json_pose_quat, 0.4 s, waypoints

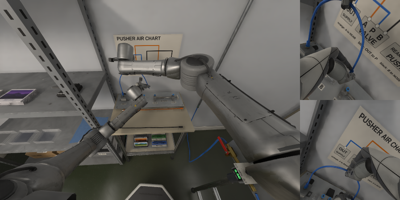R 804 182 319, 26 2 -97, 96 6 26, 0, tips 17 43 135, 18 56 136, 7 49 67, -11 46 60. L 811 62 174, 60 -70 -40, -67 -71 23, 2, tips 16 -37 134, 18 -62 136, 7 -47 74, -11 -45 65. Base. Head 3 44. Camera 139 6 668, 71 4 -70, 5 -100 0
{"right": {"position": [0.804, 0.182, 0.319], "rotation": [0.088, 0.677, 0.724, 0.095], "gripper": 0.000, "thumb": [0.017, 0.043, 0.135], "index": [0.018, 0.056, 0.136], "middle": [0.007, 0.049, 0.067], "ring": [-0.011, 0.046, 0.060]}, "left": {"position": [0.811, 0.062, 0.174], "rotation": [0.290, 0.799, -0.250, 0.464], "gripper": 0.002, "thumb": [0.016, -0.037, 0.134], "index": [0.018, -0.062, 0.136], "middle": [0.007, -0.047, 0.074], "ring": [-0.011, -0.045, 0.065]}, "base": [0.000, 0.000, 0.000], "head": [0.054, 0.769]}

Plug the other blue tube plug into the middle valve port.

{"right": {"position": [0.802, 0.207, 0.310], "rotation": [0.086, 0.678, 0.723, 0.097], "gripper": 0.001, "thumb": [0.019, 0.057, 0.130], "index": [0.020, 0.043, 0.132], "middle": [0.007, 0.048, 0.068]}, "left": {"position": [0.810, 0.094, 0.160], "rotation": [0.249, 0.815, -0.272, 0.447], "gripper": 0.000, "thumb": [0.017, -0.042, 0.133], "index": [0.018, -0.056, 0.134], "middle": [0.007, -0.047, 0.075], "ring": [-0.011, -0.044, 0.066]}, "head": [0.042, 0.755]}
